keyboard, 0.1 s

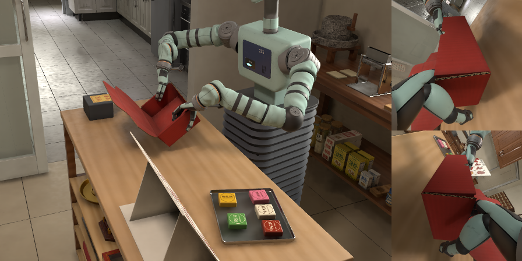R -122 748 1762, -25 96 -11, 3 -11 -99, 50, tips 13 7 104, 18 72 105, 3 66 105. L -16 759 1520, -27 96 -12, 73 12 -67, 45, tips 13 -10 104, 18 -69 105, 3 -66 104. Base. Camera 877, 2 46 89, 100 -5 0

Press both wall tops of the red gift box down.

R> d8 r11 w14 k1 e3 l2 thumb 0 -1 0 middle 0 2 0 L> d14 r14 s6 i3 q2 l1 z2 thumb 0 1 1 index 0 -1 0 middle 0 -3 0
